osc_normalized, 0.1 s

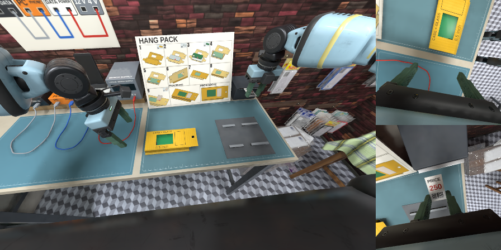R 605 -340 94, 0 0 -100, 1 -100 0, 36. L 463 182 87, -1 -20 -98, -100 0 1, 97. Base. Head -6 52. Camera 189 -9 443, 61 -6 -79, -11 -99 0

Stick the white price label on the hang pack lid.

[-0.084, 0.096, 0.002, 0.000, 0.000, 0.000, 0.39, 0.000, 0.000, 0.000, 0.000, 0.000, 0.000, -0.77, 0.000, 0.000, 0.000, 0.000, 0.000]
